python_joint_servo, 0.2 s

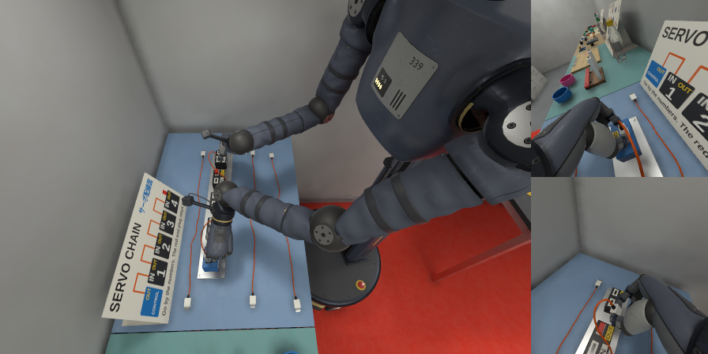R joints 7 6 -21 92 -35 -96 125, 489 -265 852, 40 -7 -91, -19 -98 -1, 6, tips 15 32 125, 15 62 126, 7 45 64, -10 42 57, -22 42 52. L joints 38 -3 -65 47 -4 -87 143, 570 82 790, 30 -3 -95, -14 -99 -1, 4, tips 17 -33 124, 16 -61 126, 7 -45 63, -10 -43 56, -22 -42 51. Torso joints 839. Base. Camera 471 370 1560, -15 -57 -81, -98 22 2
right.servo_j([0.116, 0.109, -0.360, 1.597, -0.603, -1.679, 2.185])
right.gripper.move(0.006)
right.move_thumb(0.015, 0.032, 0.125)
right.move_index(0.015, 0.062, 0.126)
right.move_middle(0.007, 0.045, 0.064)
right.move_ring(-0.010, 0.042, 0.057)
right.move_little(-0.022, 0.042, 0.052)
left.servo_j([0.664, -0.051, -1.132, 0.815, -0.064, -1.515, 2.491])
left.gripper.move(0.004)
left.move_thumb(0.017, -0.033, 0.124)
left.move_index(0.016, -0.061, 0.126)
left.move_middle(0.007, -0.045, 0.063)
left.move_ring(-0.010, -0.043, 0.056)
left.move_little(-0.022, -0.042, 0.051)
torso.move(0.839)
base.move(0.000, 0.000, 0.000)

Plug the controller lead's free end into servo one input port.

right.servo_j([0.120, 0.108, -0.360, 1.593, -0.602, -1.679, 2.184])
right.gripper.move(0.000)
right.move_thumb(0.016, 0.039, 0.123)
right.move_index(0.017, 0.055, 0.124)
right.move_ring(-0.010, 0.043, 0.056)
right.move_little(-0.021, 0.041, 0.052)
left.servo_j([0.667, -0.063, -1.132, 0.777, -0.063, -1.491, 2.492])
left.gripper.move(0.000)
left.move_thumb(0.020, -0.064, 0.111)
left.move_index(0.021, -0.028, 0.110)
left.move_little(-0.021, -0.042, 0.051)
